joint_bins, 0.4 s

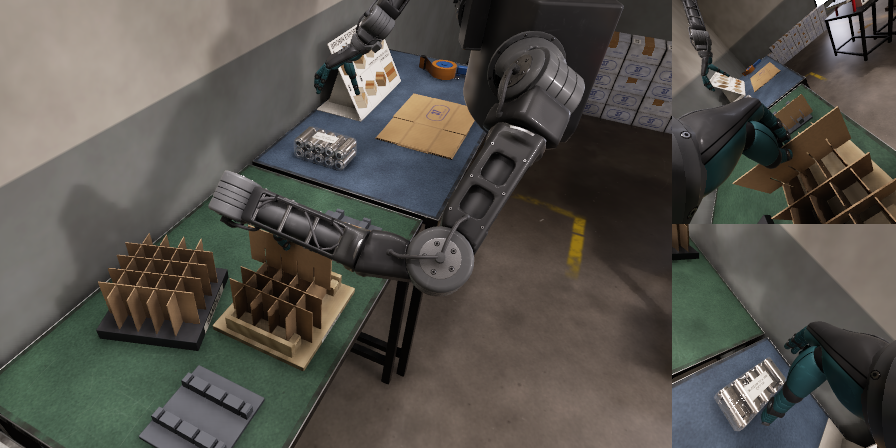R joints 1 119 -38 138 26 -28 89, 374 -390 1047, 0 0 -100, 100 0 0, 96, tips 15 -12 123, 21 106 124, 4 106 125, -13 107 122. L joints 33 43 -34 88 94 -100 -91, 454 245 994, -5 -7 -100, 51 86 -9, 0, tips 15 -39 124, 23 -52 125, 6 -51 125, -10 -43 56. Torso joints 480. Camera 353 1003 1678, 0 -77 -64, -100 -3 3

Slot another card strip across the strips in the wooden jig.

128 128 128 128 128 128 128 255 128 128 128 128 128 128 128 128 128 128 128 128 123 123 123 116 120 136 115 0 128 128 128 128 128 128 128 128 128 128 128 128 128
